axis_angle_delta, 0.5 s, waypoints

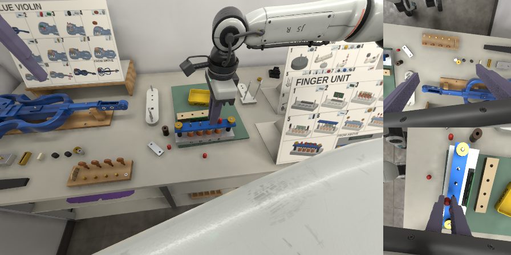R 406 -210 138, -1 1 -100, 97 -25 -1, 14. L 483 219 346, 0 0 -100, 0 100 0, 128. Base. Head -22 53. Camera 139 -28 508, 56 -22 -80, -37 -93 0

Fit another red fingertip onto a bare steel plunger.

right position: 1.6 -0.4 -1.7; rotation: -0.28 -0.96 0.09 0.5; gripper: 0.9
left position: 0.0 0.0 0.0
base: 0.0 0.0 0.0
